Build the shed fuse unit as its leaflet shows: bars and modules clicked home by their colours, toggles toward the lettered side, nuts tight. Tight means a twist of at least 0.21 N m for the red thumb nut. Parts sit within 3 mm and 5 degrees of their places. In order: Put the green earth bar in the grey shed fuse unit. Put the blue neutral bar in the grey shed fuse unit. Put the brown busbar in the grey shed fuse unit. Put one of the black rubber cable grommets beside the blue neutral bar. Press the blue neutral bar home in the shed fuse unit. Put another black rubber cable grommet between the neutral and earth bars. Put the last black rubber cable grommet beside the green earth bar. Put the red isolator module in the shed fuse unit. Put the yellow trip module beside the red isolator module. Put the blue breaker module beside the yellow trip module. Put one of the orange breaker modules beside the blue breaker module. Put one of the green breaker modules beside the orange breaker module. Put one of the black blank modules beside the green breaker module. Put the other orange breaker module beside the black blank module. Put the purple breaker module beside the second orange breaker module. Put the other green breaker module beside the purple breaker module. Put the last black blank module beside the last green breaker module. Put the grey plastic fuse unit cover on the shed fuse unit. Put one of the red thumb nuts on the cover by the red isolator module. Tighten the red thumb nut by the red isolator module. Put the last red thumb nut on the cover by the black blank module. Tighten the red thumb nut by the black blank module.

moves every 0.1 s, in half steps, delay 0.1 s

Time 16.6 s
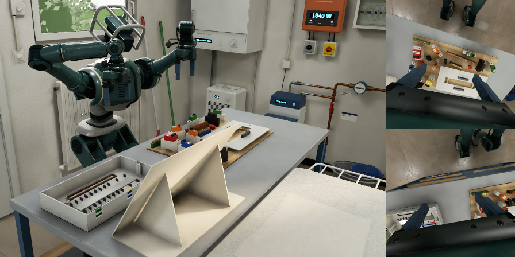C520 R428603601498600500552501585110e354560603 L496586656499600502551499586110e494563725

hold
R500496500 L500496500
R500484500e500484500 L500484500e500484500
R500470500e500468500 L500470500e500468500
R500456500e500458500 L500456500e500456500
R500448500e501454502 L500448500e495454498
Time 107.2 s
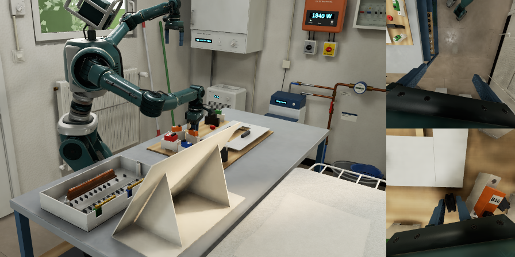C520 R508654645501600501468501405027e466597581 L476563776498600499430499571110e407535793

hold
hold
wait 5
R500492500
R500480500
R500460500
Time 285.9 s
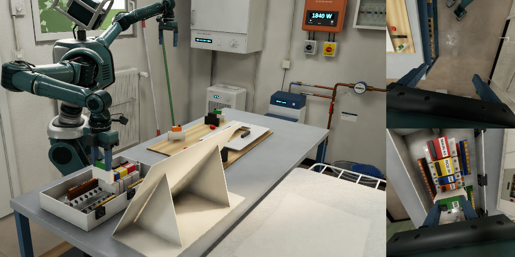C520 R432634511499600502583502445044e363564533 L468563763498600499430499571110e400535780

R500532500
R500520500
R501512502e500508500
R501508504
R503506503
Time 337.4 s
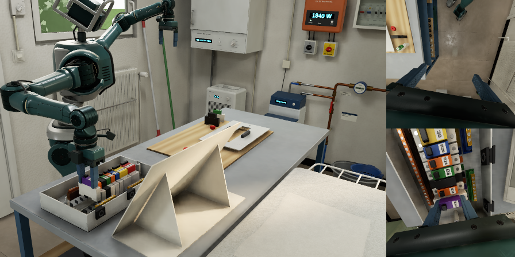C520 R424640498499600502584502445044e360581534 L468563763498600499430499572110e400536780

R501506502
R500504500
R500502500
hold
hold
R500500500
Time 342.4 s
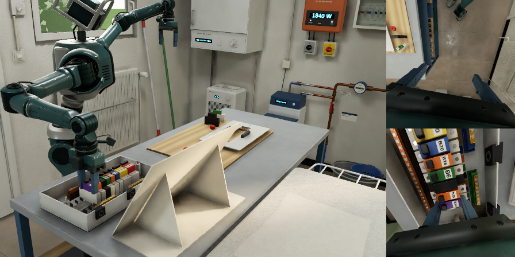C520 R424645498500600502583501444044e360582535 L468563763498600499430499571110e400536780

hold
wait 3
R500498500500500500515
R500498500500500500512
hold
hold
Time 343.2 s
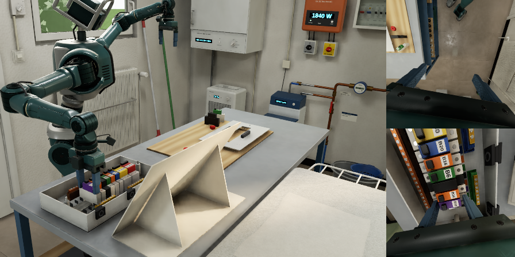C520 R424645498500600501583501444056e360582535 L468563763498600499430499572110e400535780

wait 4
R500492500
R501482502
R501466502
R503454501
R505458509500498500500e503496497
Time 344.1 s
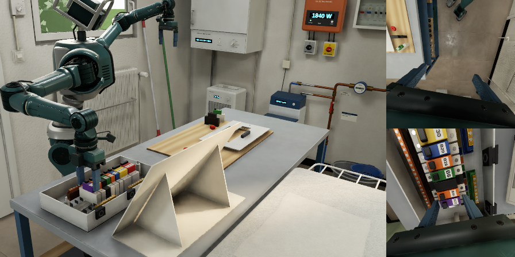C520 R424640498500600501583501444056e360580534 L468563763498600499430499571110e400535780

R513468523
R523482545500496500500
R534492566500494500500
R542500583501492502500e513502495
R547500591501492502504e522504492
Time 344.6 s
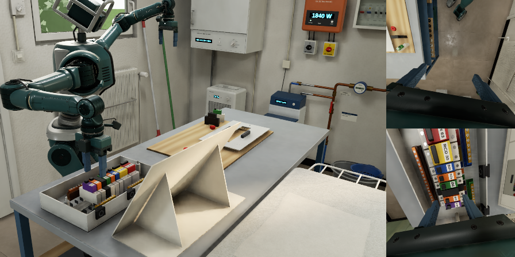C520 R429634509499600501585501447056e361580534 L468563763498600499430499572110e400536780

R551500596502492499500e525500488
R550502599502490499497e533500485
R550500599500490500500e543500484
R551500596500492500500e553496482
R551502596502492499500e564494482
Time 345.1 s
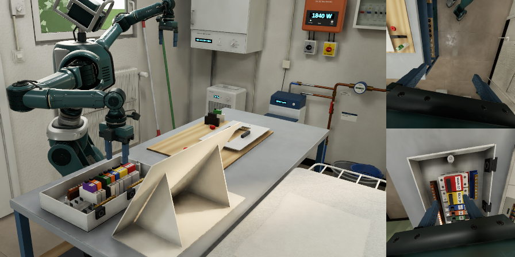C520 R443634534499600501589501454057e371580530 L468563763498600499430499572110e400536780

R550502599502490499500e568494483
R552498598502490499500e580490485
R549500597502492499500e590488489
R549500597500492500505
R549500595500492500500
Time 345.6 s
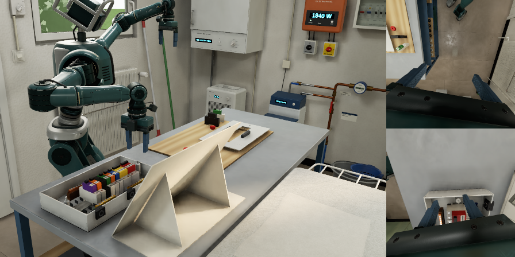C520 R456634559499600501592502461057e393577527 L468563763498600499430499571110e400536780

R551498596502490499500
R551500596502490499500
R551500596502490499500
R551500594500492500500e607482534
R551500594500492500500e607480545
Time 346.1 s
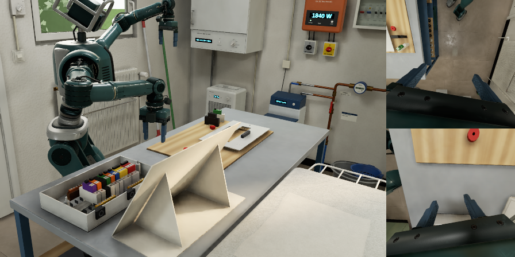C520 R469634584499600502595502469062e421574532 L468563763498600499430499572110e400536780

R549500597499492498503e603482553
R549500597502492499500e598488561
R549500597502490499496
R549502597502490499500
R549502595499492498500
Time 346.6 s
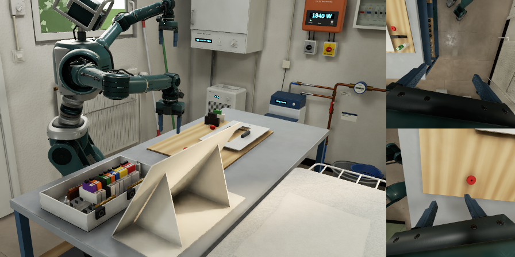C520 R482634610498600501597502477061e447570548 L468563763498600499430499572110e400536780

R549500595500492500500
R549500595502490499500
R549500597502490499500e558496591
R549500597501492497500
R550498599501492497505
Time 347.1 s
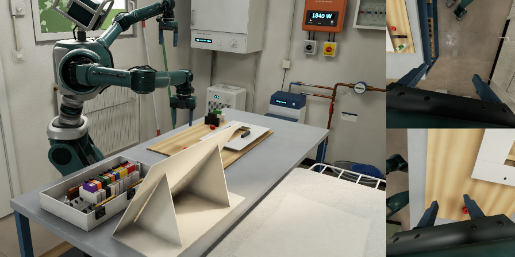C520 R495634635498600501599502485061e464570572 L468563763498600499430499572110e400535780

R549500595500490500500
R549500595500490500500
R549500597501492497500
R551502596501492497500
R552504592499492498500
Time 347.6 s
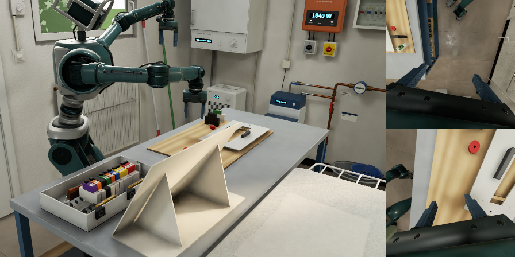C520 R508634660498600501600502492066e471572600 L468563763498600499430499571110e400535780

R546506583500492500500
R540506572501492497503
R529504549501494497500
R520502529501498497496
R511500511
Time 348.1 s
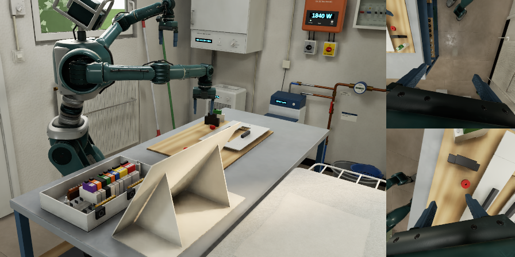C520 R517635678498600501600502499069e468575625 L468563763498600499430499571110e400535780

hold
hold
hold
hold
B501501500
B504504500
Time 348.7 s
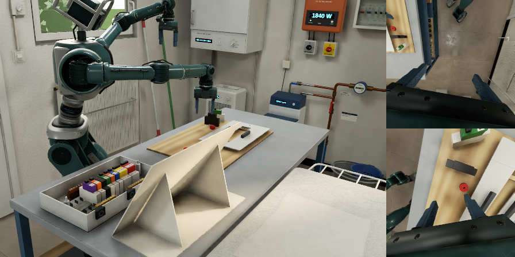C520 R518635679499600502600501498064e468575626 L468563763498600499430499572110e400535780

B509511500
B515519500
R501502504498498501500 B521526500
B526530500
B528533500
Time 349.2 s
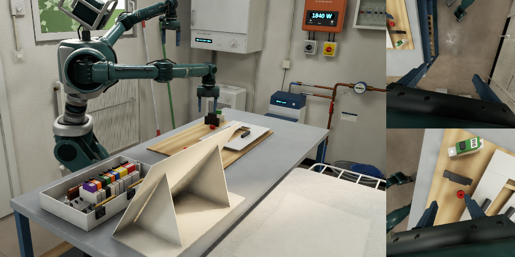C520 R524635689499600501600501499064e474575638 L474563772498600499430499571110e406535791

B528534500
B527532500
B524528500
B519523500
B513516500
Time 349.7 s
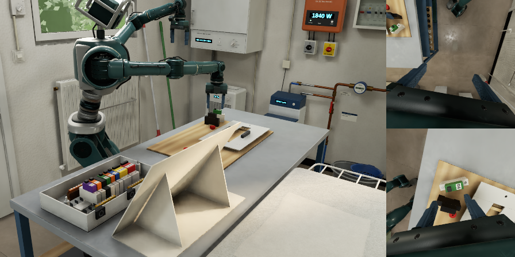C520 R535635707499600501600501499064e485575655 L485563791498600499430499571110e417535809

B506507500
hold
hold
hold
hold
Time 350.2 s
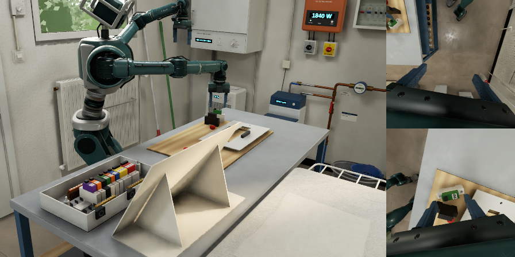C520 R537635710499600501600501499064e486575657 L486563794498600499430499572110e418535811

hold
hold
R500504500500500500503
R501508502500500500497
R501514502
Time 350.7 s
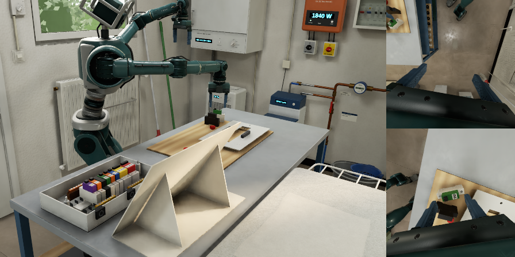C520 R537636711499600501600501499065e486575658 L486563794498600499430499572110e418535811

R501518502
R501526502
R499532503
R500530500
R500524500
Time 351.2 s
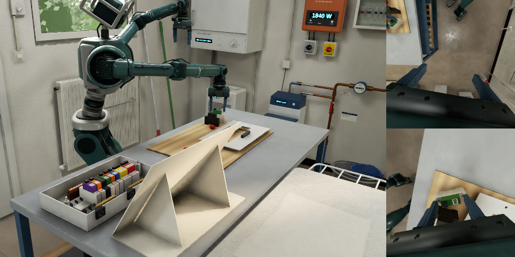C520 R537643711499600501600501499061e485579659 L486563794498600499430499571110e418535811

R500516500
R500510500
hold
R500502500
R500502500500500500472
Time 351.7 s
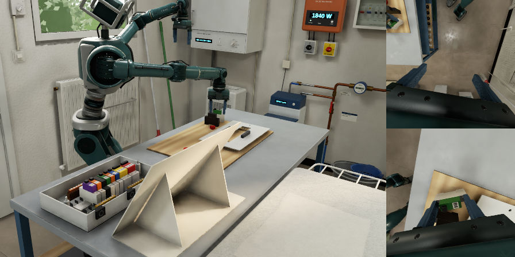C520 R537645711499600501600501499060e485580660 L486563794498600499430499571110e418535811

hold
hold
hold
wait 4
R499494498
R499482498
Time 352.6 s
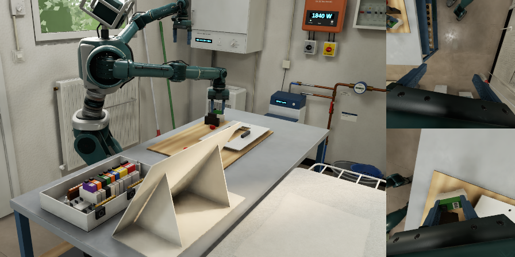C520 R537645711499600501600501499044e485580659 L486563794498600499430499572110e418536811

R502462499
R501444502
R500430500
R498426494
R491438482500502500500
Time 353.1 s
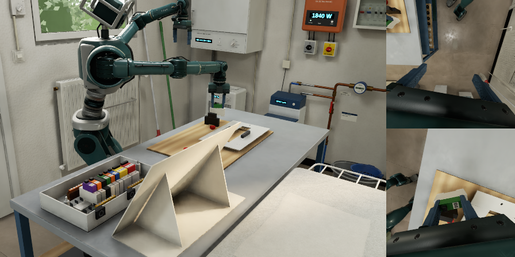C520 R537632711499600501600501499044e486572657 L486563794498600499430499571110e418535811

R481454467500504500500
R469472441501506502500
R460486421501506502500
R453496409501506502500
R449498404498506501500
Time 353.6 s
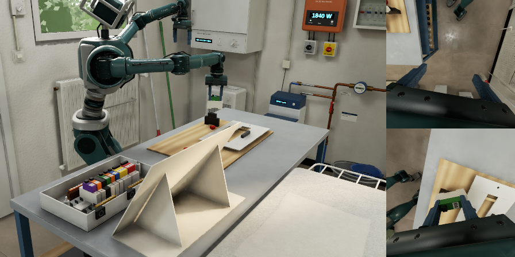C520 R530624697499600501600501495044e489567632 L487563794498600499430499572110e418536811

R448500402498508501500
R448502402501508502500
R447502400501508502500
R448500402499508503500
R445500401499508503500
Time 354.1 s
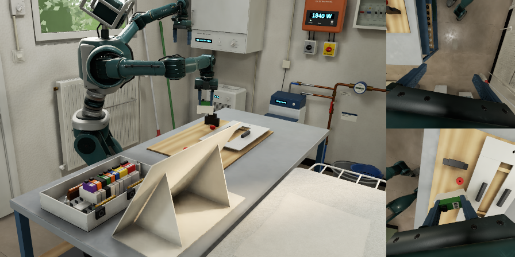C520 R516624672500600502599501488044e482567603 L486563794498600499430499572110e418536811

R445500399498506501500
R446498396500506500500
R448498398500508500500e427500410
R448498398501508502500e422500418
R447500400499506503500
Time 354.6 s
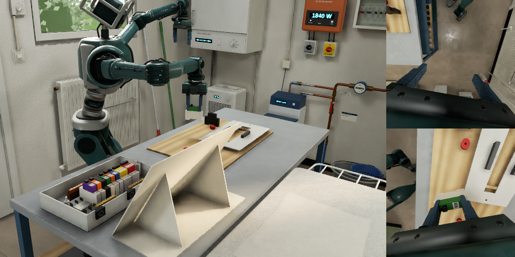C520 R502623646500600502598500482044e464567579 L487563794498600499430499572110e418535811

R448502402499506503500
R450502401498508501500
R450500401500508500500
R448500402500508500500
R448500402498508501500
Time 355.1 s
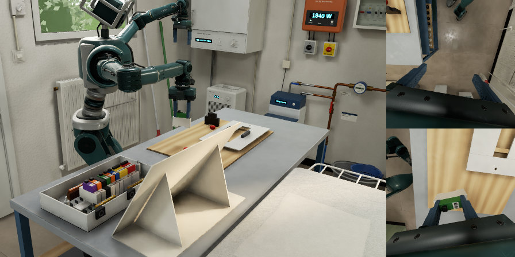C520 R489624620499600502597501476044e438571562 L486563794498600499430499571110e418535811

R447500400498506501500
R450498401500506500500e388524480
R448498402501508502500e391526490
R449498404499508503500e399524498
R449500404498508501500
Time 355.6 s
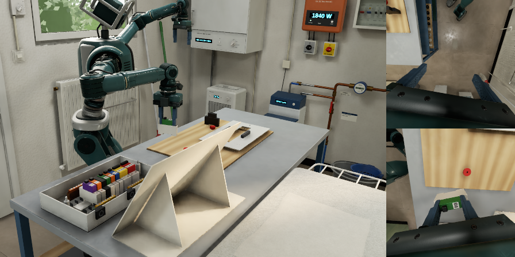C520 R475623594499600502595501469044e409577558 L486563794498600499430499572110e418535811

R449500404498508501500
R448500402500508500500
R448498402500506500500e425516518
R448500402498506501500e434502518
R448498402498508501500e442486517
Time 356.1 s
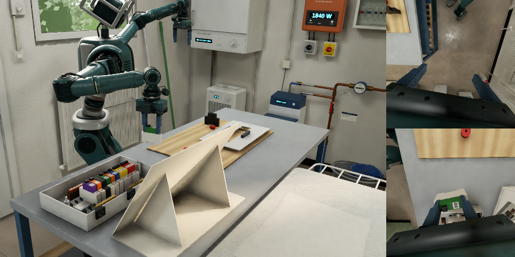C520 R461623569499600502593501463044e388580562 L486563794498600499430499571110e418536811

R450498401498508501500e451484517
R448498402500508500500e459496516
R450498401500506500500e469500514
R451500403498506501500e480500510
R450502401498508501500e488496507
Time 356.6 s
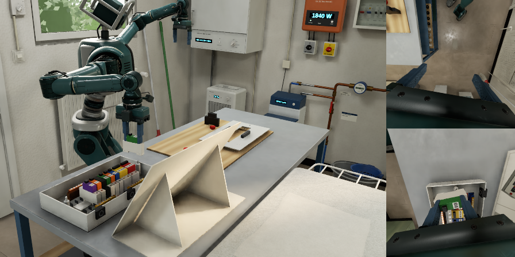C520 R448623544499600502590501457044e378578566 L486563794498600499430499572110e418535811

R448502402498508501500e494498502
R450498401500508500500e500496500
R450500401500508500500e511496494
R450500401498506501500e518492491
R448500402498506501500e525492488
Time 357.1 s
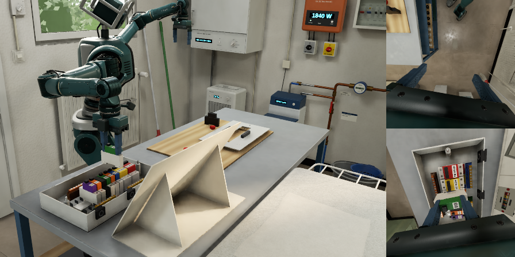C520 R434624518499600502587502451044e379577565 L486563794498600499430499572110e418536811

R451496403498506501500e537488484
R457500414498506501500
R467504429498506501500
R478514453
R487526471498502501500
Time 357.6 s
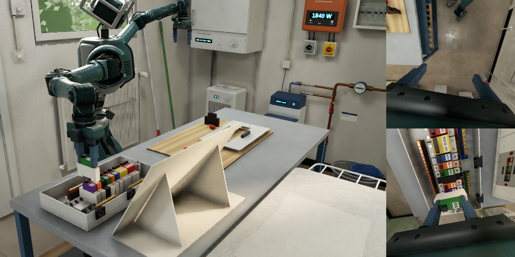C520 R422624496500600502584502446044e389575561 L486563794498600499430499571110e418535811

R495540487
R500550496
R503552501
R501546502
R500532500
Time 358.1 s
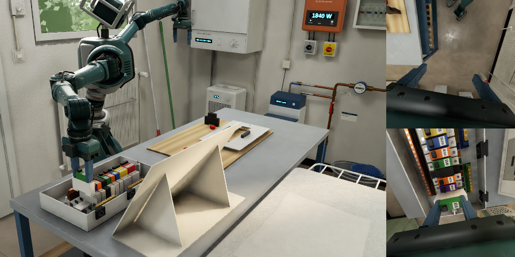C520 R421635494499600502584502446044e390579561 L486563794498600499430499571110e418535811

R500518500e501514502
R502508499
R500502500
hold
hold
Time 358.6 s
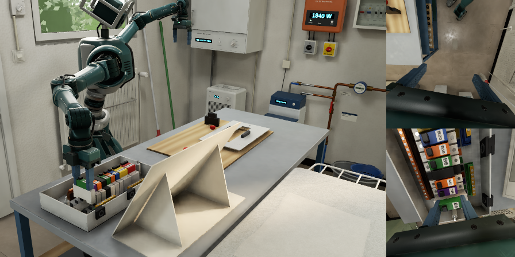C520 R421639494499600502584501446044e390581561 L486563794498600499430499571110e418535811

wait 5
R497500499
hold
hold
hold
R501500502
R501502504
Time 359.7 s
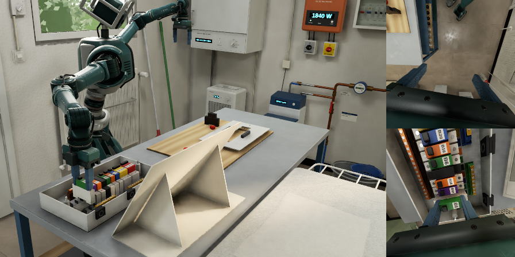C520 R421639494499600502584501446044e390581561 L486563794498600499430499572110e418535811

R501504504500502500500
R501504502
R501504502
hold
R501502502
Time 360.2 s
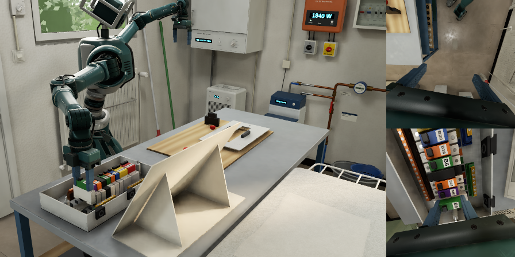C520 R421640494499600502584501445044e390581561 L486563794498600499430499571110e418535811

R501502502
hold
R500502500
hold
hold
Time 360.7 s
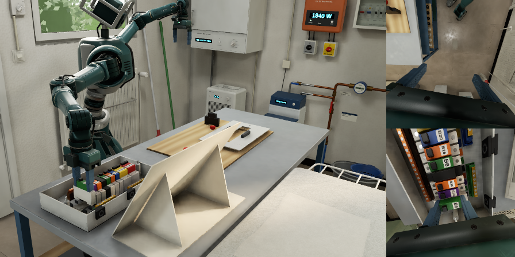C520 R421641495499600502584501445044e389581561 L486563794498600499430499571110e418535811

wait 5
R501500502
hold
R501504502
R500506500
hold
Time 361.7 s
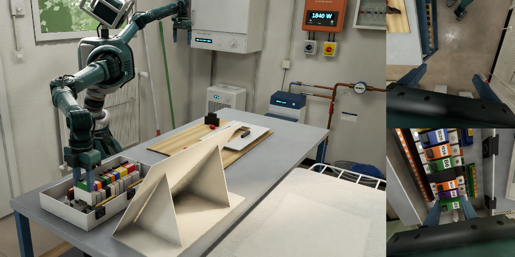C520 R421642495499600502584501445044e389581562 L486563794498600499430499571110e418535811

R500502500
R500504500
R500504500
hold
hold
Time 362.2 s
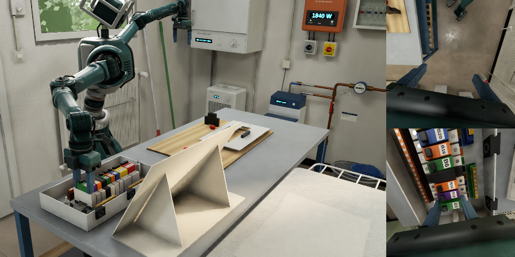C520 R421643495499600502584501445044e389582561 L486563794498600499430499571110e418535811

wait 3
R500500500
R500502500
R501504502
R501504502
R500506500
R500508500
R502510499
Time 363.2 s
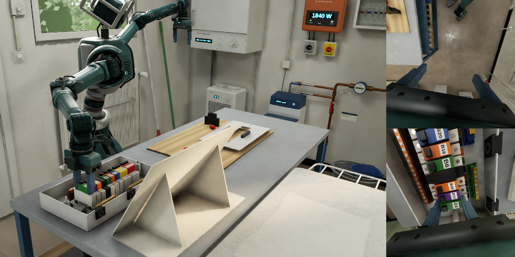C520 R421644495499600502584501445044e390582562 L486563794498600499430499571110e418535811

R500510500
R500510500
R500512500
R500514500
hold
